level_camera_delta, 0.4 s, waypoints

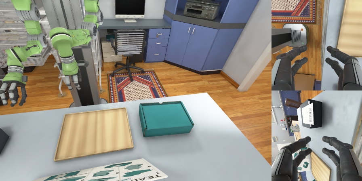R -568 504 459, 16 58 -80, -12 82 56, 29, tips 19 -22 146, 18 22 146, -18 22 147, -18 -22 147. L -307 479 591, -2 100 7, 20 7 -98, 50, tips 18 34 147, 18 -33 147, -18 -33 147, -18 33 147. Base. Camera 1500, 3 65 76, 100 -5 0

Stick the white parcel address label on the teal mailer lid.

R493502498500500499499i500501500m500500499r500500500 L492500498500500499501t500500500i500500500m500500500r500500500 B488454502
